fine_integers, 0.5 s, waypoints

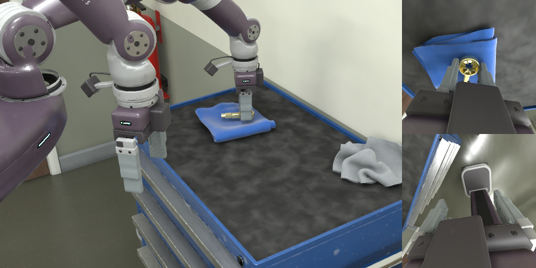R 344 64 225, 0 0 -100, 0 -100 0, 94. L 374 620 47, 0 -1 -100, 31 -95 1, 40. Camera 685 -619 708, -29 82 -49, 95 30 -6
34441,6390,22507,31399,-3,-27,9400,37429,61964,4677,30958,4925,-55,3951

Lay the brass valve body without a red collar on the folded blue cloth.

34431,6406,22509,31406,0,-23,9400,37433,62000,3853,30940,5031,-108,2792
